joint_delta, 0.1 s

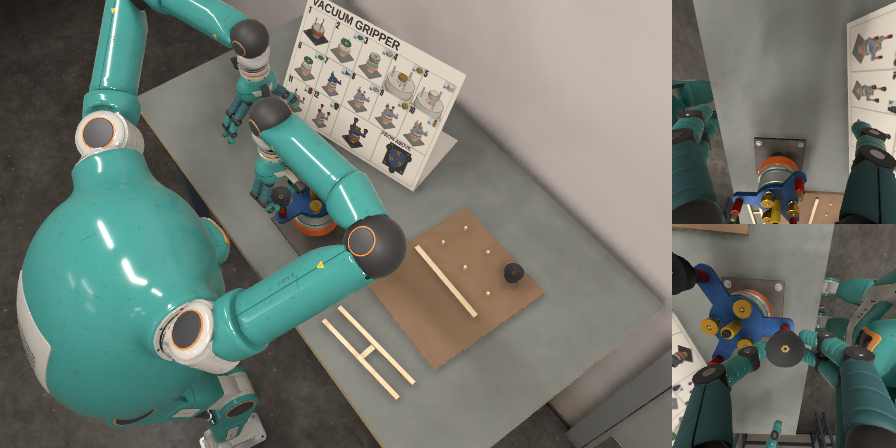R joints 140 48 -79 117 -58 85 86, 321 -2 198, 0 0 -100, -98 -20 0, 31, tips 0 -25 145, 12 24 146, -12 23 146. L joints 126 85 -81 125 -65 91 72, 384 218 164, -1 0 -100, 100 9 -1, 126, tips 0 84 140, 12 -83 141, -12 -83 141. Torso joints 416. Base. Camera 63 -672 1284, 25 44 -86, 87 -50 0

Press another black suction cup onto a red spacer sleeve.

R499497500500499497502485t500507498i500496499m500494498 Lt500501500i500501500m500500500 B500500500
